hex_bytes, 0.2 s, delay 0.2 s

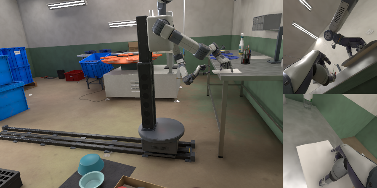R 697 335 1548, 19 98 9, 43 1 -90, 72, tips 15 -12 123, 15 106 123, 6 44 74, -10 40 67, -21 39 60. L 600 344 1689, 99 0 -11, 1 100 0, 23, tips 15 -20 124, 15 -73 125, 6 -44 74, -10 -40 66, -22 -39 59. Base. Camera 1146, -2 30 95, 100 7 0

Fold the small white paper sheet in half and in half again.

85D7E581586181E6443FB8008008007FC7F47FC800800800800800800800800800800800800800800800C37800800800800800800800800800800800800800800800800800800
